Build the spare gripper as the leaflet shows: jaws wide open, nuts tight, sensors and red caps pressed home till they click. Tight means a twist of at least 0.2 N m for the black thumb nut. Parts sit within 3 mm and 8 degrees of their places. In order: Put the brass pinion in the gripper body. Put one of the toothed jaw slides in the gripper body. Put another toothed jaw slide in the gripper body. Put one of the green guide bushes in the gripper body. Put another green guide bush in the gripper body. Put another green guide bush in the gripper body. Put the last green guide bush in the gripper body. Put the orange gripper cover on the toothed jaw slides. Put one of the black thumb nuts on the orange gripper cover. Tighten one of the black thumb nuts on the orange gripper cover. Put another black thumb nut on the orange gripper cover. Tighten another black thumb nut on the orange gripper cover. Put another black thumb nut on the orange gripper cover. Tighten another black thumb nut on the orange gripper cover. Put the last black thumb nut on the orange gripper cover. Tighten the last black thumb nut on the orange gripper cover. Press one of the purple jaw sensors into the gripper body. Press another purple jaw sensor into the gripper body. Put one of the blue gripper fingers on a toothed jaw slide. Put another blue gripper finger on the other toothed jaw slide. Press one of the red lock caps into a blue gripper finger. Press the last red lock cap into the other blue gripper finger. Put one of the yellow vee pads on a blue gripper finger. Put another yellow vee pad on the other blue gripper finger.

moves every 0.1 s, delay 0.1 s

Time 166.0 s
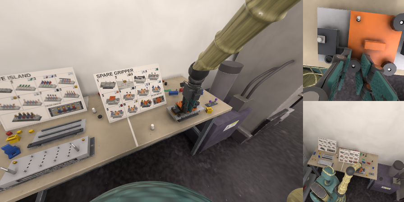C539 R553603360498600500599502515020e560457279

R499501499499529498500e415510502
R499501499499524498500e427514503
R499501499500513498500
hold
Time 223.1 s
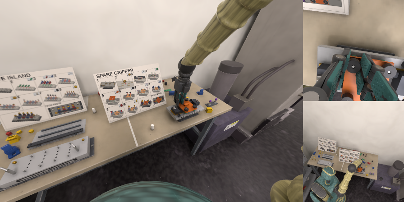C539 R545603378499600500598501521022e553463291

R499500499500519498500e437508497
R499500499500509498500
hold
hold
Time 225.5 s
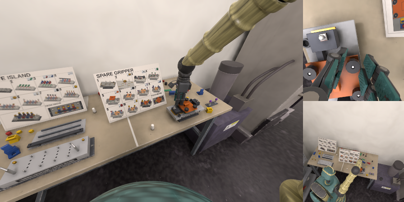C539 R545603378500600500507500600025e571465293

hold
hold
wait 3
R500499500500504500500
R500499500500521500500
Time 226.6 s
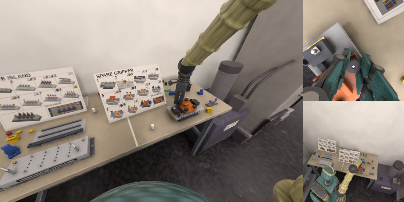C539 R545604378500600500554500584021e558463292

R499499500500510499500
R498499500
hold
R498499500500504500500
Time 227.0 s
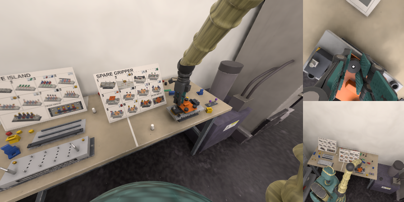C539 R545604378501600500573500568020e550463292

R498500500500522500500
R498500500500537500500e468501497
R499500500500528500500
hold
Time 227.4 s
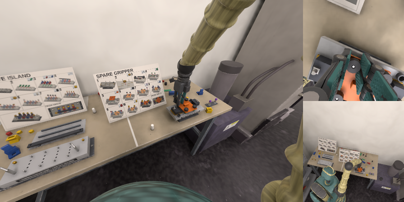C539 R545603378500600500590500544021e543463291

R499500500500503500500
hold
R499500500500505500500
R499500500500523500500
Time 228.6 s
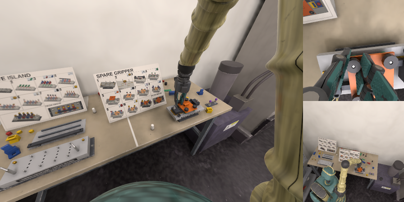C539 R545603378500600499600500498022e530465291

R499500500501501500508
hold
hold
hold
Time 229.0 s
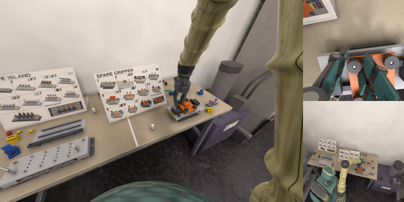C539 R545603378500600500600500497030e530465291

hold
R500488499
R502477500499499500500
R513471501500496500500e501494487
R527473504500493500497e505495491
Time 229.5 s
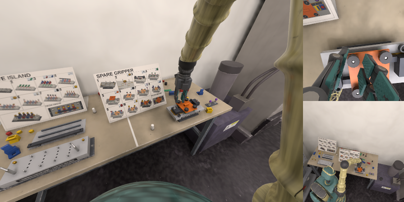C539 R546597378500600500600500499030e530463288

R540486507500490500497
R548500508500487500500
R551509509500486500500e529504518
R551511508500487500500e526506519
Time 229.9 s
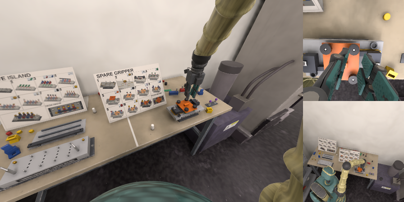C539 R564592381500600500599500515027e539462287

R549511508500487499500e536506517
R551511508500487499500e543507514
R552512507500487500500e544508513
R550512508500487499500e543509511
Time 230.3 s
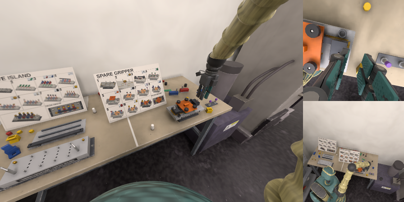C539 R587598384499600500594501535027e555464295

R545510507500488499500e540510510
R541509507501489499500
R531507505501492499500
R519504503500495500500
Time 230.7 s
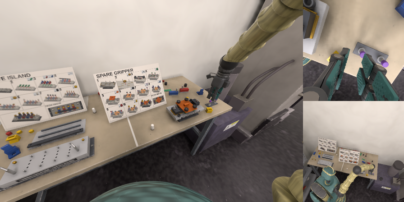C539 R607602387500600500586500551027e573469299

R508501501500497500500
hold
hold
hold
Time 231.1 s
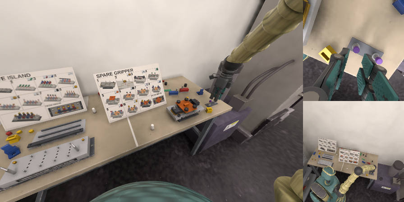C539 R610603387499600500584501554027e578470299

hold
R500508501
R500517501
R500521501500500499500
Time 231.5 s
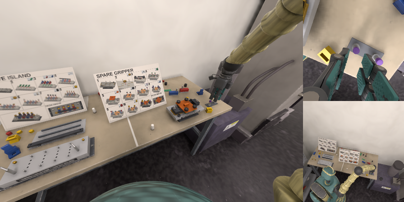C539 R610605388500600500584500554027e578471301

R499519500
R499514500
R500510499e506504504
R500505500
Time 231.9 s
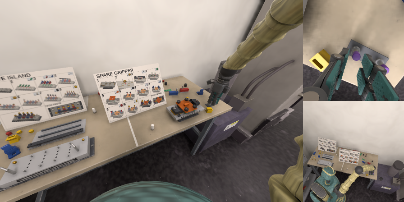C539 R610613388501600500584500554027e578474305

hold
hold
R499499499500500500473
hold
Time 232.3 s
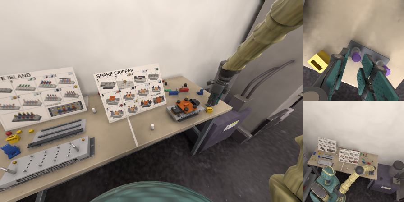C539 R610614388501600500584500554027e579474305

hold
hold
hold
hold
Re506500498
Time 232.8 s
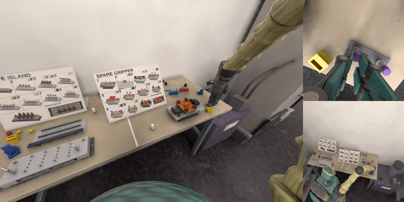C539 R610614388501600500584500554013e579474305

Re516500495
Re523501492
Re525502492
Re526503492
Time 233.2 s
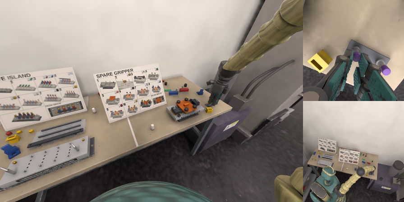C539 R610614388501600500584500554013e585474303

R499498500e524502491
R500489500e513498489
R499477500e502492486
R497463499e496487481
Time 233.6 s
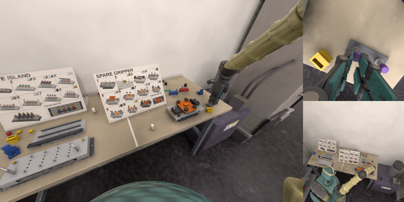C539 R610611387500600500584500554013e594475299

R493456496e492483477
R481461489500499500500
R468471482500497500500
R459483477499497500500
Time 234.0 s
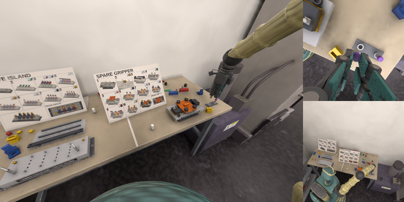C539 R604594384501600501584499555013e590468289

R456491475499497500500e480486479
R455497474499496501500
R455498473500496501500
R455497474500497501500e479488481
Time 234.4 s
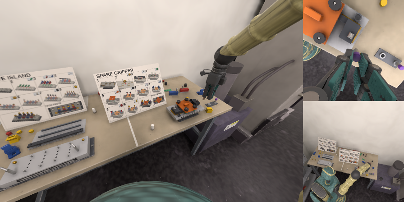C539 R585591374501600500580499560013e580461279

R454497474499497500500e481490481
R455498474499497501500e481491482
R455498474500497501500e481492481
R455497474500496501500e485493481
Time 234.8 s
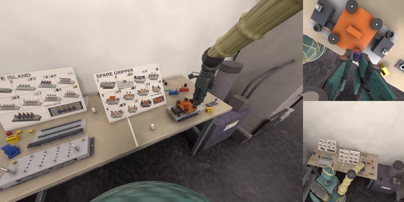C539 R565590362501600500578499563013e569456271

R456498475500496501500e501496484
R462505478499497501500e505498492
R471513483499498501500e496500501
R481518491e487501508
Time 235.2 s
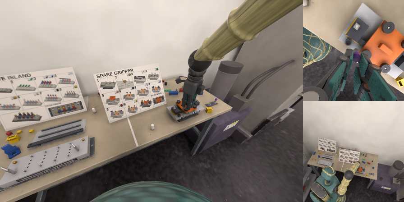C539 R547591352501600500574499567013e565453264

R492519496e488502512
R498513499
R501506500
hold
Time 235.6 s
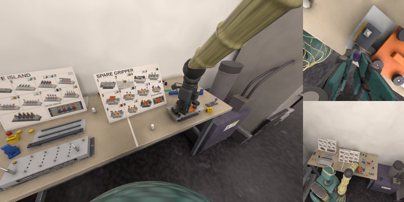C539 R544597351500600500574500567013e561454268

R499500500
hold
hold
hold
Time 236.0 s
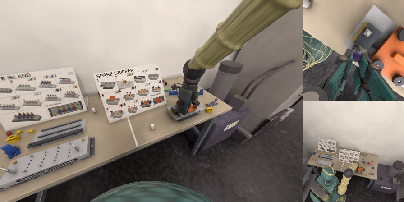C539 R544597351500600500574500567013e561454268

R500504499
R501509499
R501509500
R500506500
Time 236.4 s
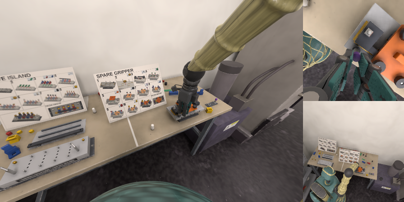C539 R544600350500600500574500567013e560454270

R500504500
R500504500
R500503500
hold
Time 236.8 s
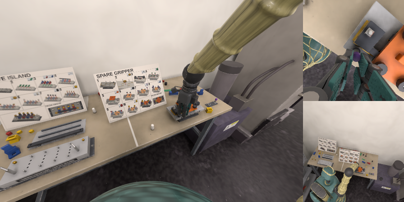C539 R544602350500600500574500567013e560455272

hold
hold
R499504500
R499507500
R500510499
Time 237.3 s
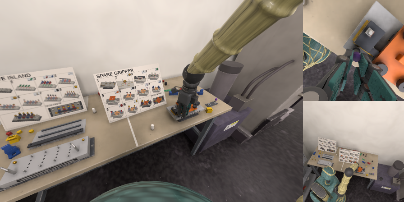C539 R544602351500600500574500567013e560455272

R500512499
hold
hold
R499508499
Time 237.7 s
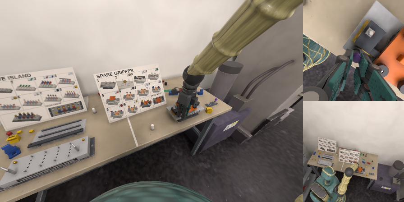C539 R544604351500600501574500567013e560455273

hold
R499507499
R500503499e502501503
R500499499
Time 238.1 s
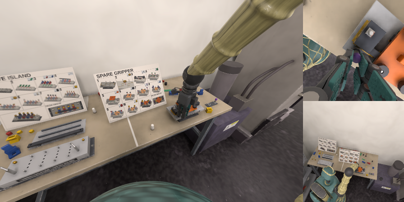C539 R544604351500600501574499567013e560455273

R499498499
R499498499
hold
hold
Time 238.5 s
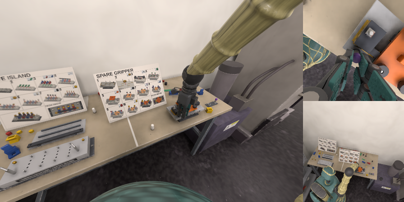C539 R544603350500600500574500567013e560455273

R500498499500499500510
R500498499500499500508
hold
hold
hold
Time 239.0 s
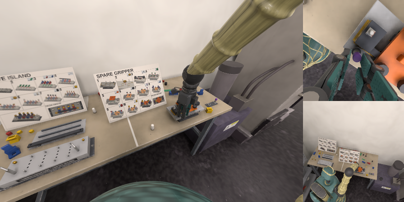C539 R544603350500600500573500568021e560455273

R499500500
hold
hold
R500489500
R502478501
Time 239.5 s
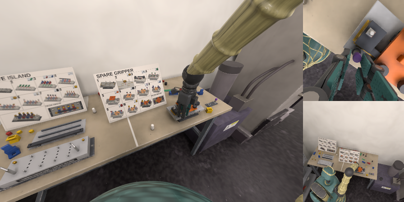C539 R544603350500600500573500568021e560455273

R515476508e514497487
R529482517500500500507e523501497
R540493523e526505508
R544502525e525508515
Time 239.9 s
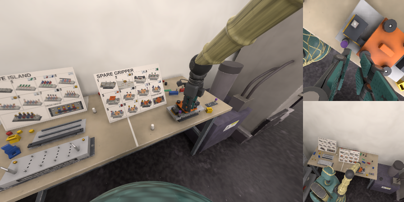C539 R553594355500600500573500568025e566454268

R544505525e525510519
R545506526e524510519
R546507526e523511519
R545507525e524513518
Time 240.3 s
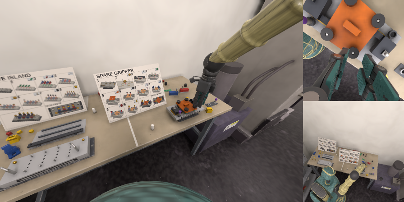C539 R573596366500600499573501568028e578458275

R545506525e524513517
R545506525e523514518
R545506526e523515517
R545507526e523516517
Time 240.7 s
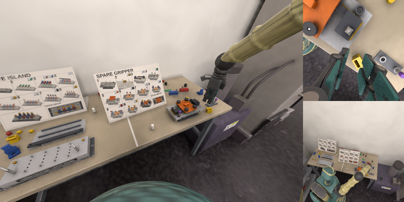C539 R594599377500600499573501568028e590465283

R545506526e523517517
R545506525e523518517
R541506524e521518516
R536505521e518516514
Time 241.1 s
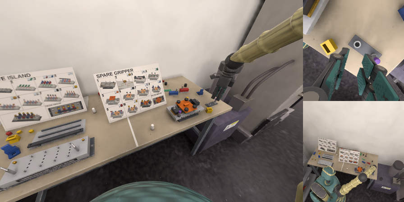C539 R614601388500600499573501568028e601473290

R527503515
R517502509
R507500505
hold
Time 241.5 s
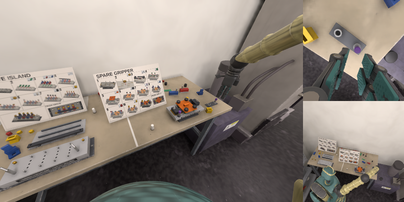C539 R624603393500600499573501568028e607478295

hold
hold
hold
R500509501
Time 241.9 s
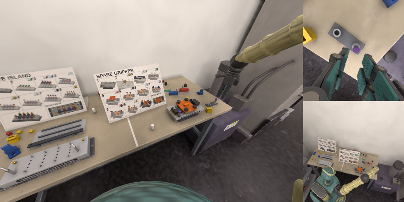C539 R625603393500600500573500568028e607479295

R499518501
R499521501
R500519500e505508507
R500514499
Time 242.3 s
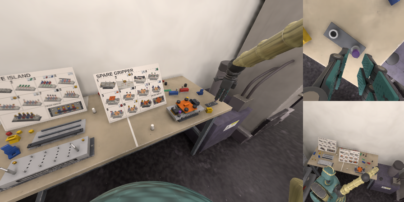C539 R625610394500600500573500568028e607481298

R500510499
R499504500
hold
hold
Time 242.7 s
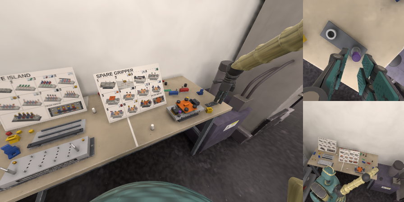C539 R625614394500600500573500568028e609483300

R500500500500500500472
hold
hold
hold
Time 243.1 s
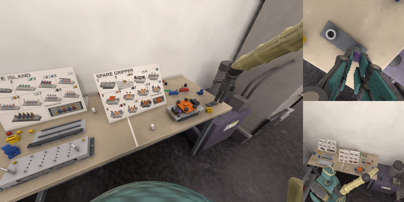C539 R625614394500600500573500568013e609483300

hold
R499499500
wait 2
R500488499
R499476499
